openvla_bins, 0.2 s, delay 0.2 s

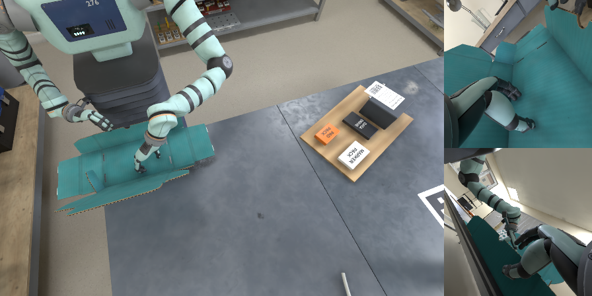R -393 -68 792, 72 59 37, 54 -15 -83, 45, tips 12 11 104, 18 68 105, 3 68 105. L -246 48 784, 2 48 88, 71 -62 32, 50, tips 12 -7 105, 18 -69 105, 3 -70 105. Base. Camera 1483, -2 -47 -88

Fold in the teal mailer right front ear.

109 137 126 128 127 127 190 128 128 128 128 128 128 128 128 128 128 128 128 128 128 128 151 129 127 127 128 128 128 128 128 128 128 128 128
